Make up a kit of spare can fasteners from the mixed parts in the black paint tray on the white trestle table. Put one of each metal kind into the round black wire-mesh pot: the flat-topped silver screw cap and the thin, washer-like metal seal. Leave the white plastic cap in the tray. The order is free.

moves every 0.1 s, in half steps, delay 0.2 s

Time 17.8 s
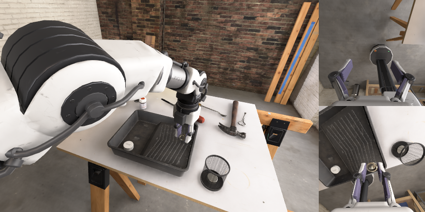C534 R529598347504600506577501436029e477519286 L333560393500600500594500467096e307477323

R582506435
R580508438501500496500
R565510450
R545510465
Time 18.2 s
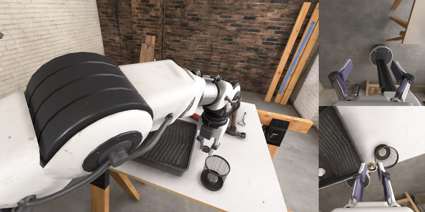C534 R546599335506600508577500437029e485526279 L333560393500600500594500467096e307477323

R521506480
hold
hold
hold
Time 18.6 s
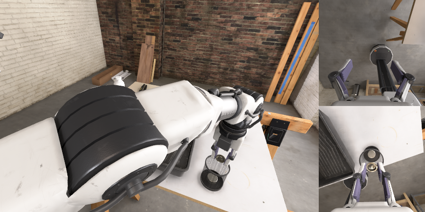C534 R553601330506599508577500437029e487531278 L333560393500600500594500467096e307477323

hold
hold
hold
R492496497
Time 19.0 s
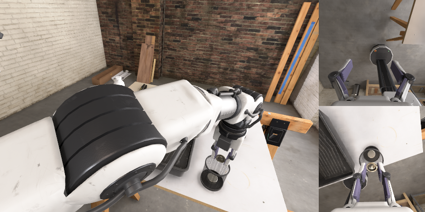C534 R553601330507599508577500437029e487531278 L333560393500600500594500467096e307477323

hold
hold
hold
hold
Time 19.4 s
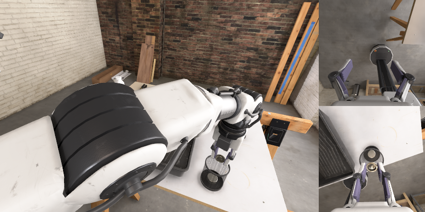C534 R552601330507599508577500437029e487530278 L332560393500600500594500467096e307477323

R497518501
R498540503
R499560504
R501568506
R499572504
